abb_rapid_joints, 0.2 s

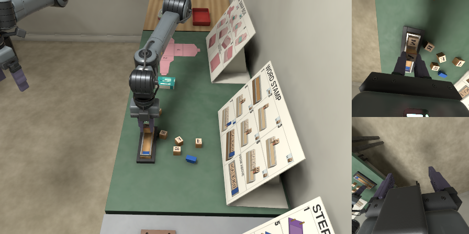R joints 20 -6 -16 85 0 -105 17, 525 -100 1021, 0 0 -100, 0 -100 0, 94. L joints -9 -3 6 91 15 -82 4, 362 286 839, 0 0 -100, -43 90 0, 25. Torso joints 786. Base. Camera 897 660 1552, -63 -30 -71, -45 89 1
T_ROB_R: MoveAbsJ [20.1,-5.9,-15.7,84.6,0.1,-105.5,16.7], vmax, fine, tool0;
T_ROB_R: g_MoveTo 94.0;
T_ROB_L: MoveAbsJ [-9.3,-3.4,6.0,91.5,15.5,-81.7,4.0], vmax, fine, tool0;
T_ROB_L: g_MoveTo 24.9;
Set_torso [786.1];
Set_base [0.0,0.0,0.0];

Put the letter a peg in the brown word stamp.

T_ROB_L: MoveAbsJ [-9.5,-3.8,6.3,90.0,15.0,-79.6,3.7], vmax, fine, tool0;
T_ROB_L: g_MoveTo 0.0;
Set_base [0.1,0.1,0.0];
